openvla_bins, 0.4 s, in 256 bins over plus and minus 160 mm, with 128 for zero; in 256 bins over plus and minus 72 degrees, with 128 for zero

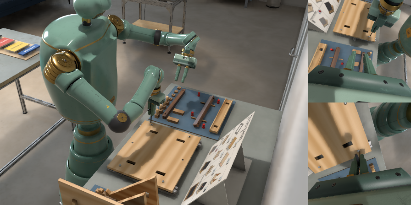R -13 49 1559, -6 82 56, -81 -37 45, 4. L 129 -117 1622, -29 96 -5, -91 -25 33, 24. Base. Camera 1037, 2 -82 -56

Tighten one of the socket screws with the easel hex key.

128 128 128 128 124 125 0 128 128 128 128 128 128 55 128 128 128
